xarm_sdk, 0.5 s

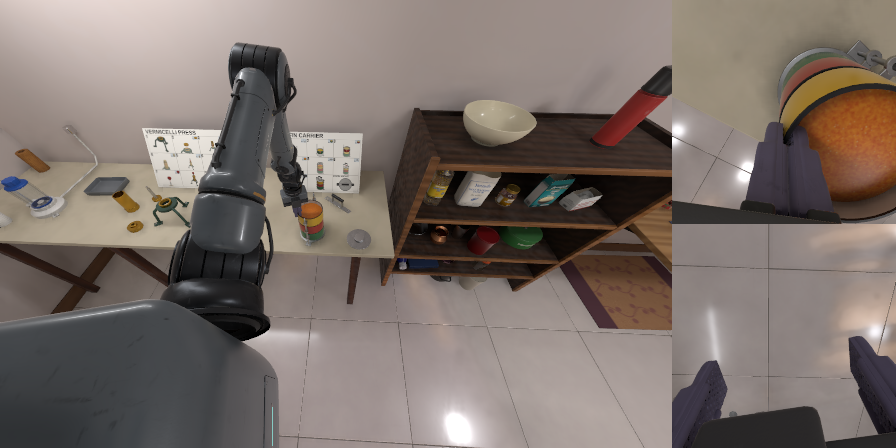R 573 -254 887, 0 0 -100, 0 -100 0, 94. L 122 697 938, 0 0 -100, 99 14 0, 5. Base. Head 80 52. Camera 173 74 1639, 11 60 -79, 98 -17 0
right.set_servo_cartesian([573.0, -254.1, 887.2, 180.0, 0.0, 0.0])
right.set_gripper_position(850)
left.set_servo_cartesian([121.7, 697.3, 938.2, -179.7, 0.0, 98.0])
left.set_gripper_position(43)
base.move(0.0, 0.0, 0.0)
head.move(80.0, 52.1)

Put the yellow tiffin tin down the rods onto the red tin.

right.set_servo_cartesian([573.5, -253.4, 887.2, 180.0, 0.0, 0.0])
left.set_servo_cartesian([122.9, 698.3, 933.2, -180.1, -0.2, 97.9])
left.set_gripper_position(170)
base.move(-0.1, 0.0, 0.0)
head.move(79.9, 52.1)
